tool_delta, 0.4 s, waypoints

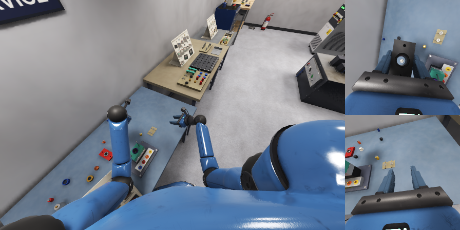R 6 714 483, -74 54 40, 47 0 88, 44. L -300 580 399, -29 84 46, 81 47 -35, 56. Base. Camera 1646, 0 80 60, 100 0 0

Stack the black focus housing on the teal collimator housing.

R500499499500500500500 L445583431455533484490 B500500500
